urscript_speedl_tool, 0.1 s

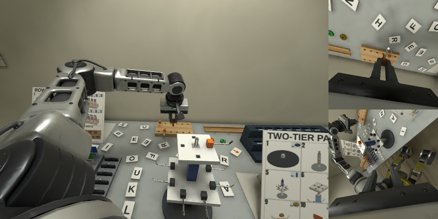R 268 141 5, -59 71 39, 59 71 -39, 36. L 43 337 508, 2 94 35, -100 0 5, 13. Base. Head 48 29. Camera 1273, 0 49 87, 100 0 0

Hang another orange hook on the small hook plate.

speedl(in_tool([0.000, 0.000, 0.000, 0.00, 0.00, 0.00]), a=5) # right
rq_move(172) # right
speedl(in_tool([0.108, 0.028, -0.215, 0.00, 0.00, 0.00]), a=5) # left
rq_move(255) # left
set_base([0.000, 0.000, 0.00])
set_head([0.00, 0.00])
